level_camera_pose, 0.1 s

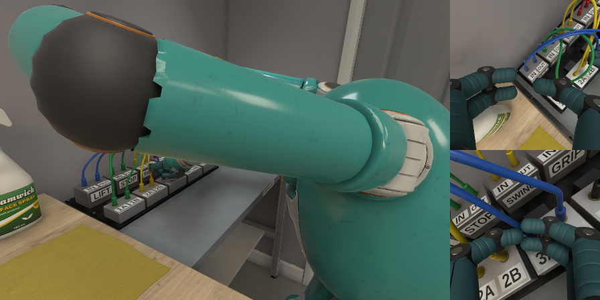R -194 347 752, -60 57 56, 79 31 52, 0, tips 0 -10 129, 12 4 130, -12 2 130. L -329 126 576, -33 70 63, 94 26 21, 17, tips 0 18 130, 12 -17 131, -12 -16 131. Base. Camera 1262, 1 33 94, 100 -3 0
R451587438440557556579531552000t500500500i500500500m500500500 L418531394467570563594526521017t500500500i500500500m500500500 B500500500

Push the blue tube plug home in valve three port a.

R451587438441558556580530552003t500496500i500509500m500511501 L417531394467570563594527521017t500500501m500499500
